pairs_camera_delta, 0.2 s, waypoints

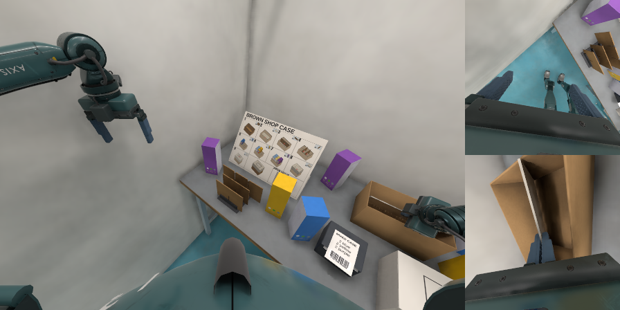R 622 209 553, 38 26 89, -50 86 -4, 2. L -299 -49 447, -1 75 66, 100 1 0, 110. Base. Head 0 42. Camera 648, 0 -74 -67

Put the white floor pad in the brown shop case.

R: position x=+1 y=+9 z=+10 rotation rx=+2.5 ry=+1.3 rz=-1.5 grip=-1 | base forward=+0 left=+0 turn_left=+0.0 | head pan=+0.1 tilt=+0.0
